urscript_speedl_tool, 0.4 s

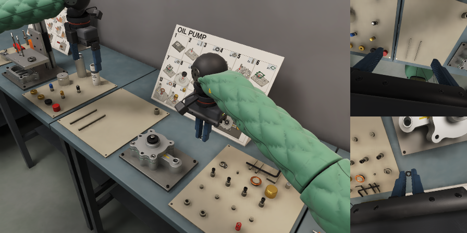R 93 517 586, 0 100 0, -77 0 64, 14. L -282 407 818, -1 100 0, 77 0 -64, 110. Base. Camera 1388, 2 61 79, 100 -3 0

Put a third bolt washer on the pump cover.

speedl(in_tool([0.105, 0.128, -0.004, 0.00, 0.00, 0.00]), a=5) # right
rq_move(226) # right
speedl(in_tool([0.001, 0.000, 0.000, 0.00, 0.00, 0.00]), a=5) # left
rq_move(0) # left
set_base([0.000, 0.000, 0.000])
